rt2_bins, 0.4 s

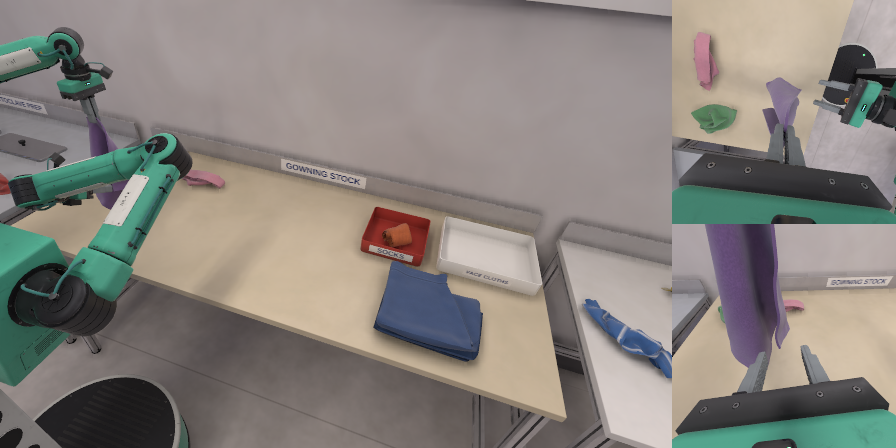R 471 85 241, 88 -3 -47, 4 -99 14, 49. L 569 124 428, 1 0 -100, -100 1 -1, 4. Base. Camera -236 -860 901, 76 18 -62, 29 -96 7

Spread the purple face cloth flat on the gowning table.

0 148 130 118 129 127 128 162 128 128 128 128 128 128 255 128 128 128
